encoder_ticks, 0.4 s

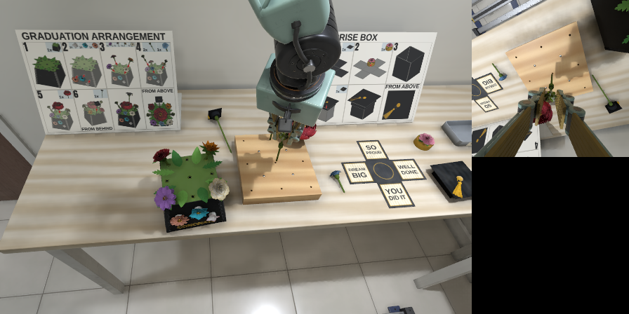R joints 19 51 94 33 21 -65, 941 -249 170, 34 9 -94, -27 96 -1, 25. Torso joints 244. Base. Camera 486 -419 671, 50 34 -80, 63 -77 6
2268,2631,3112,2429,2288,1308,25,244,0,0,2048

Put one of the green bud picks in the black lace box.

2268,2622,3107,2407,2303,1331,10,244,0,0,2048
